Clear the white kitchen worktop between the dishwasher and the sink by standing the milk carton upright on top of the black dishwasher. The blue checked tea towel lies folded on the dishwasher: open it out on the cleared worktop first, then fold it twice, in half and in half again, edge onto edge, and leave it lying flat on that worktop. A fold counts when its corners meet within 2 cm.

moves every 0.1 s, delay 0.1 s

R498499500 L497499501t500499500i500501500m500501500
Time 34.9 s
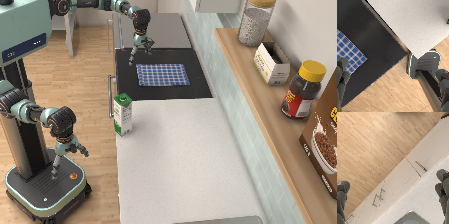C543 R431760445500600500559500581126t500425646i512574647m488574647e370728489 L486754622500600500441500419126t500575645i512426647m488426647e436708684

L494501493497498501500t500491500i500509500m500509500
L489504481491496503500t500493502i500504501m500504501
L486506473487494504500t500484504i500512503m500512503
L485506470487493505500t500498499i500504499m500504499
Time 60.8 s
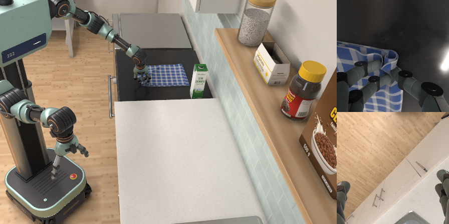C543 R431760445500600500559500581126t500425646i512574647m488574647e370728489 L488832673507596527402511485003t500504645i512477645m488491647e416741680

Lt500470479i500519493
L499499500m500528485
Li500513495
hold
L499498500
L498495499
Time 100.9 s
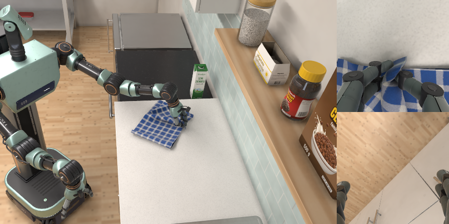C543 R431830444500600500559500581126t500425646i512574647m488574647e370797489 L548815563540592496456516412000t500505646i512493647m488493646e455782598

L496477495
L496477495
L496482496
L497488498
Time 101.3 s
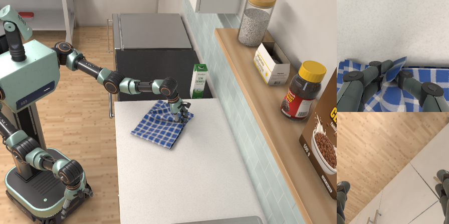C543 R431830444500600500559500581126t500425646i512574647m488574647e370797489 L547806561540592496456516412000t500505646i512493647m488493646e455777596

L497494500
L498497501
hold
hold
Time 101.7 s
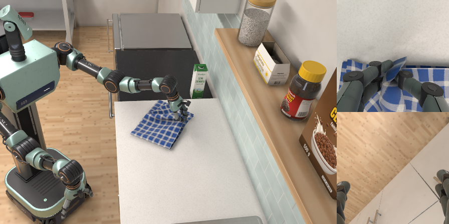C543 R431830444500600500559500581126t500425646i512574647m488574647e370797489 L547803560540592496456516412000t500505646i512493647m488493646e455775595

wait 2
L498498500
L496496496498501499500
L493492491496502499500
L488486483495504499500
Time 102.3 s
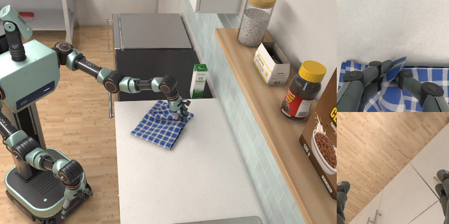C543 R431830444500600500559500581126t500425646i512574647m488574647e370797489 L546802559541591494455514412000t500505646i512493647m488493646e455776595

L485480476493507499500
L482475470491509498500
L480471466490510498500
L479469464490511498500
